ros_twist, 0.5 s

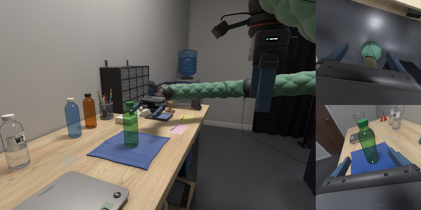R 996 -12 118, 11 95 -28, 99 -12 0, 110. L 605 214 261, 0 0 -100, 0 -100 0, 110. Camera 659 604 336, 38 -89 -25, -92 -39 -1

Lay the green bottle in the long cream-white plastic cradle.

right_twist: {linear: {x: 0.007, y: 0.035, z: -0.008}, angular: {x: 0.00, y: 0.00, z: 0.00}}
right_gripper: {position: 0.110}
left_twist: {linear: {x: 0.000, y: -0.001, z: 0.000}, angular: {x: 0.00, y: 0.00, z: 0.00}}
left_gripper: {position: 0.110}
